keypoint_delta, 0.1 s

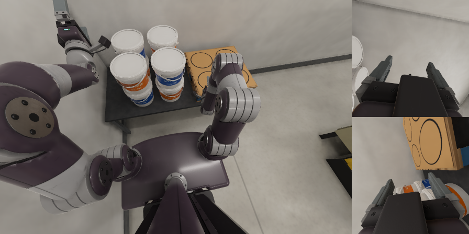R 207 635 514, 15 25 96, -8 97 -24, 94. L -346 225 469, -28 -24 93, 14 -97 -21, 94. Base. Camera 900, 0 92 40, 100 0 0

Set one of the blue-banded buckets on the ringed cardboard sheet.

R447491490509484495506487510 L500500500500500500500500500 B500500500
